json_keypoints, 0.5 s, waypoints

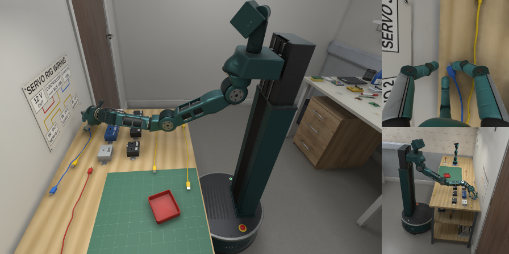R 823 -96 33, 60 -36 -71, -61 37 -70, 33, tips 0 -25 153, 21 12 153, -21 12 153. Base. Camera 324 857 701, -6 -82 -57, -100 3 6
{"arm": {"points": [750.9, -52.6, 119.0, 839.1, -105.7, 51.9, 806.7, -86.1, 14.8], "thumb": [0.0, -24.9, 153.0], "index": [21.3, 12.3, 152.6], "middle": [-21.5, 12.4, 152.6]}, "base": [0.0, 0.0, 0.000]}

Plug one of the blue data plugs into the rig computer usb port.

{"arm": {"points": [753.4, -50.3, 102.3, 841.2, -103.8, 35.1, 809.2, -84.1, -1.7], "thumb": [0.0, -25.0, 153.0], "index": [21.6, 12.6, 152.5], "middle": [-21.8, 12.0, 152.6]}}
